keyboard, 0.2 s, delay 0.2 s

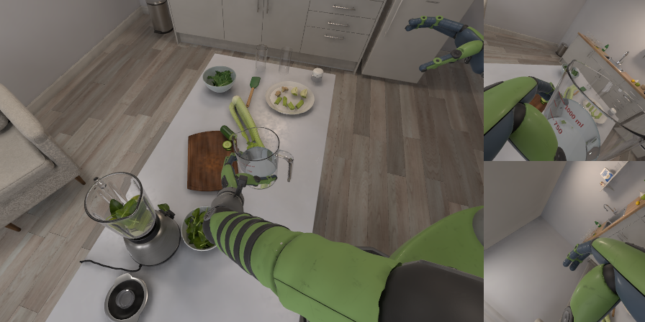R 411 329 553, -99 11 11, 9 -18 98, 118, tips 15 -28 141, 23 110 144, 6 110 144. L 46 601 389, 70 45 55, 67 -15 -73, 102, tips 15 11 145, 23 -105 143, 6 -106 143. Camera 956, 0 82 57, 100 1 0

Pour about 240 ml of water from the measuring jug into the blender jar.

L> a24 r16 s17 k1 q6 l4 x15
